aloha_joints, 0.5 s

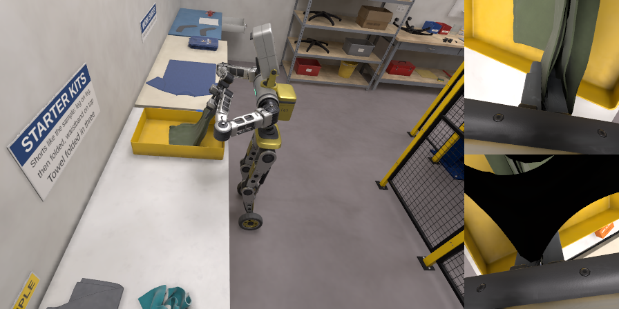R joints 78 31 -71 134 60 -102 2, 379 -58 1092, 48 13 -87, 87 -1 49, 5. L joints 86 34 -82 132 61 -93 3, 388 63 1075, 48 -12 -87, -87 1 -49, 4. Torso joints 487. Base. Camera 359 1372 2010, -9 -72 -68, -99 2 11
[1.493, 0.600, -1.429, 2.309, 1.071, -1.620, 0.050, 0.03, 1.360, 0.546, -1.240, 2.331, 1.055, -1.777, 0.030, 0.05, 0.487, 0.000, 0.000, 0.000]

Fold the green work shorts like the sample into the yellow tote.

[1.431, 0.607, -1.463, 2.384, 1.070, -1.626, 0.127, 0.04, 1.372, 0.554, -1.339, 2.395, 1.096, -1.729, 0.147, 0.02, 0.487, 0.000, 0.000, 0.000]
